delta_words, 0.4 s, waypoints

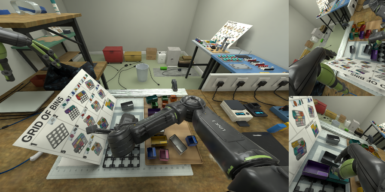R -100 456 243, -19 97 16, 16 -12 98, 4, tips 15 33 124, 16 60 126, 6 44 74, -10 40 66, -21 39 60. L -347 155 279, 0 100 0, -69 0 -72, 96, tips 15 12 123, 21 -106 124, 4 -106 125, -13 -107 122, -28 -104 102. Base. Camera 542, 0 69 72, 100 0 0

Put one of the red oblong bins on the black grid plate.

R right 130 down 2 away 69 cw 6 tipright 7 open 1t501499500i500500500m500500500r500500500l500500500 L right 0 B500500500
